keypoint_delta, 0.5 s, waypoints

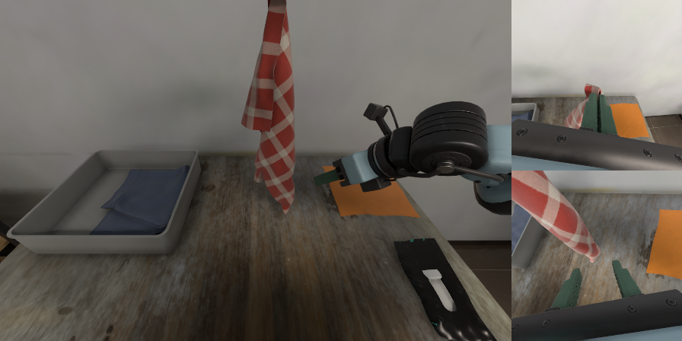R 164 291 323, -36 77 52, 88 10 46, 50. L 27 -37 391, 22 53 82, 97 0 -25, 2. Base. Head 0 40. Camera 1269, 0 64 76, 100 0 0

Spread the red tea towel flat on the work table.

R496501497459450506442448531 L500500500496500501504500499 B500500500 E501500
